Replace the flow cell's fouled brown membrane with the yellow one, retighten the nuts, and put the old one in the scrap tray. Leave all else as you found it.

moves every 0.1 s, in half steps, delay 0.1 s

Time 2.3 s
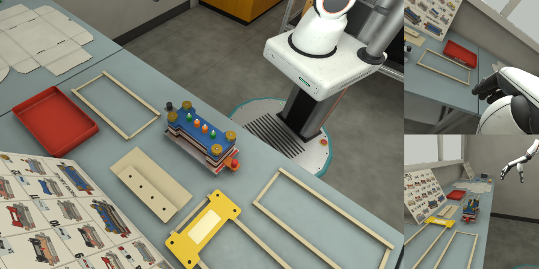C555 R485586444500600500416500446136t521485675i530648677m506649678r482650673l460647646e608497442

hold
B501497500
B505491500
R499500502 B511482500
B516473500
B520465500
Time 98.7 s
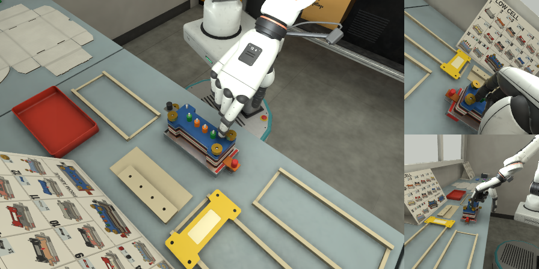C555 R527617345500600500434500425076t521501676i519635677m509562605r486557594l469555585e526512466

Ri501497501
Ri500496501
hold
R499496502t500504500i500496500
R499484502t500509500i500491500
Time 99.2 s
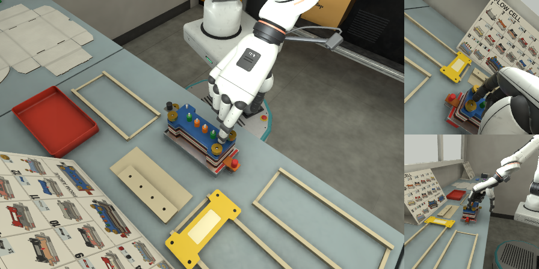C555 R526617342500600500434500425075t521501676i521632678m509562605r486557594l469555585e526512464

R499470502t500513500i500487500
R493458494500492500500t500512500i500487500
R486458482500482500500t500511500i500487500
R477478469500470500500t500510500i500488500
R472502459498464499500t500510500i500488500
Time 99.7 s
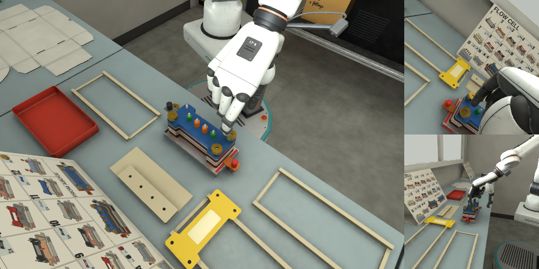C555 R524609340500600500439500420051t521516676i521615678m509562605r486557594l469555585e525512466

R477522471498474499500t500509500i500488500
R489530489498488499500t500509500i500488500
R498530499t500509500i500495500
R499526502t500510500i500495500
Rt500501500i500496500r500500499
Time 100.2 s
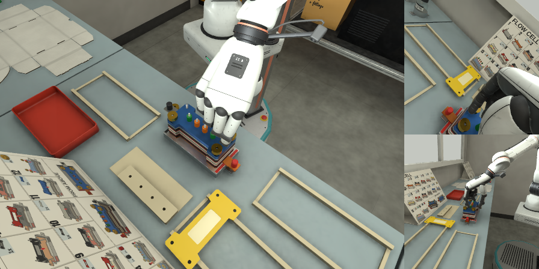C555 R520614334500600500456500410028t521531677i521598678m509562605r486557594l469555585e524513462

R499504502t501504499i501492499m500500497r500500497l501500497
Rt501508498i501487497m500499495r500500496l501501496
Rt500501500i500501500m500500501r500500501l500500501
Rt499503501i499503501
Rt499506501i499506501
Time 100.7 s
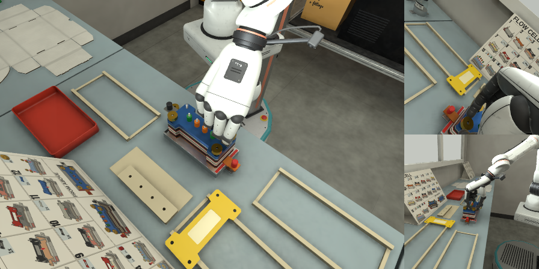C555 R520616334500600499456499410013t522540675i522588676m509561602r486557591l470556582e524513461

Rt499510500
Rt500501500i500499500
Rt500501499i500494499m500500498r500500498l501500498
Rt501506498i501490498m500499495r500500496l501501496
Rt501510497i501488497r500500496
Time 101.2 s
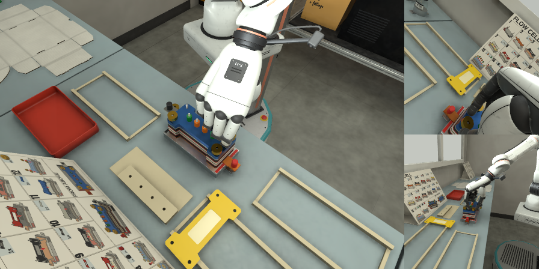C555 R520616334500600499456499410012t521543676i522592678m509562605r486557593l470555585e524513461

Rm500500495r500500496l501501496
Rt501509498m500500495r500500496l501501497
Rr500500496l501501497
R499498502500496500500i501492498m500500496r500501496l500501497
R499498502500484500500m500500496r500501496l500501497
